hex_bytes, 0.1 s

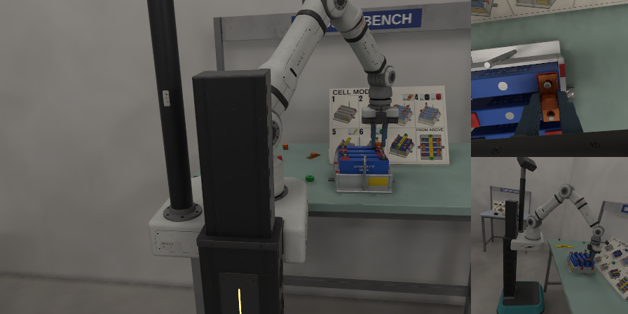R 460 413 1336, 1 100 0, 98 -1 -21, 21. Base. Camera 532, -2 31 95, 100 6 0

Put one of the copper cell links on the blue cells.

7FF800818800800800FEE800800800
